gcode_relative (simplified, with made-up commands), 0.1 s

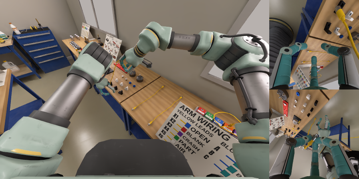R 569 53 397, 41 49 -77, -77 64 0, 6, tips 0 -16 146, 6 7 143, -5 7 142. L 601 192 155, 13 -39 -91, 99 13 8, 45, tips 0 31 146, 26 -15 147, -26 -15 147. Base. Head 0 46. Camera 109 -2 684, 69 0 -72, 0 -100 0

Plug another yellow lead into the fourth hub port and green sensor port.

T1 G91 G1 X0.0 Y0.0 Z0.0 A0.0 B0.0 C0.0 S6.8
M100 (base) 0.6 12.5 -3.0
